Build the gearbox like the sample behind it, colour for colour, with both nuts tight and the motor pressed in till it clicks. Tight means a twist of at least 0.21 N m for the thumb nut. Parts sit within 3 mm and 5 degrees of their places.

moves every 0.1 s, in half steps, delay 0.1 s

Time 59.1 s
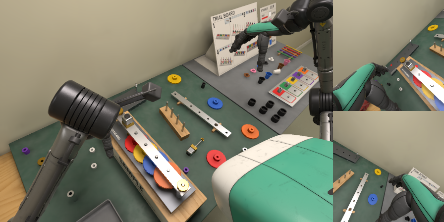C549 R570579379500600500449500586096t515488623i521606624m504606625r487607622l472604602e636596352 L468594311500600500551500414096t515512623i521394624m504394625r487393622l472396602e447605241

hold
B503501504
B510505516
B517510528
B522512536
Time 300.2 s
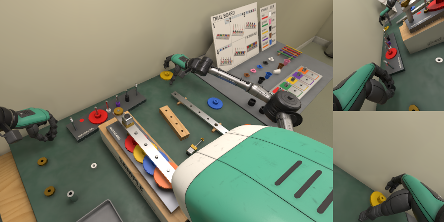C549 R516644443471589535442454568073t560487615i524575625m506575625r490540566l478539559e616619366 L412638336500600500452500412009t514467624i524445626m506443625r490457556l478459551e437617250

Rt509501496
Rt514503492
Rt514503491
Rt513503491 Lt502489497
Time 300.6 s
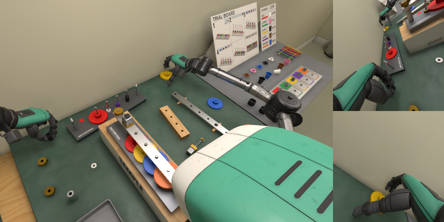C549 R516644443471589535442454568071t576489608i524575625m506575625r490540566l478539559e616619366 L412638336500600500452500412009t514467624i524445626m506443625r490457556l478459551e437617250

Rt511502492
Rt510503492
Rt510503492
Rt511504490
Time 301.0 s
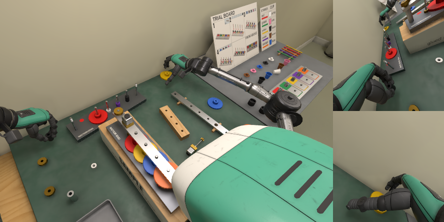C549 R516644443471589535442454568068t589492598i524575625m506575625r490540566l478539559e616619366 L412638336500600500452500412009t515467624i524445626m506443625r490457556l478459551e437617250

Rt510504490
Rt510505489
Rt510506488
Rt509506488
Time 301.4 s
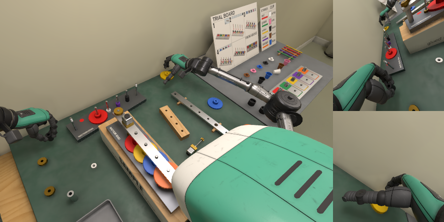C549 R516644443471589535442454568063t602497586i524575625m506575625r490540566l478539559e616619366 L412638336500600500452500412009t515467624i524445626m506443625r490457556l478459551e437617250

Rt508506488
Rt508506487
R500500500t507506487
R502502501t506506487
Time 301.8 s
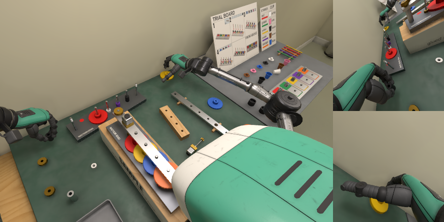C549 R516644443471589535442454568054t614506568i524575625m506575625r490540566l478539559e616619366 L412638336500600500452500412009t515467624i524445626m506443625r490457556l478459551e437617250

R497506503t505507486
R496510505t505507486
R495514506t504506487
R494518508t503506488
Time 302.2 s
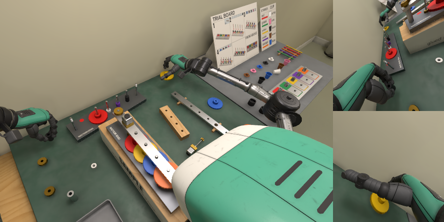C549 R515645444471589535442454568047t620513553i524575625m506575625r490540566l478539559e615620366 L412638336500600500452500412009t515467624i524445626m506443625r490457556l478459551e437617250

R494522508
R495524506
R496524505
R499520502
